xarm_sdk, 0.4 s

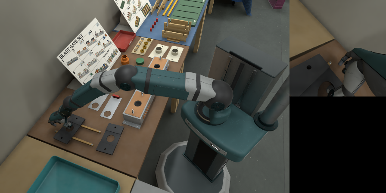R 570 -548 839, 5 2 -100, 62 -79 2, 43, tips 13 6 117, 15 84 116, 6 43 74. Base. Camera 566 221 1801, -38 -50 -78, -76 64 -4
arm.set_servo_cartesian([570.1, -547.6, 839.2, 179.0, -2.7, 38.1])
arm.set_gripper_position(382)
arm.move_thumb(13.4, 5.6, 117.0)
arm.move_index(15.5, 84.3, 116.4)
arm.move_middle(6.4, 43.4, 74.1)
base.move(0.0, 0.0, 0.0)

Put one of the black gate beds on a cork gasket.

arm.set_servo_cartesian([566.9, -542.3, 862.6, 179.0, -2.8, 38.2])
arm.set_gripper_position(220)
arm.move_thumb(16.1, 21.0, 106.5)
arm.move_index(16.6, 71.7, 107.2)
arm.move_middle(6.4, 43.3, 74.9)
